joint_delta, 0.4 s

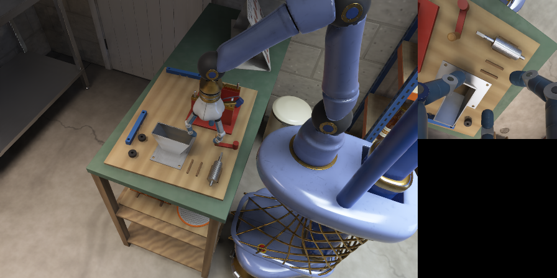R joints 4 10 24 121 -3 51 -70, 398 119 188, -2 3 -100, -3 100 3, 65, tips 0 -40 147, 35 20 147, -35 20 147. Torso joints 531. Base. Camera 217 706 938, 17 -59 -79, -93 -35 6

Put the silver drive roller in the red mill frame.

R414513456550490435979501t500500500i500499500m500500500 B500500500
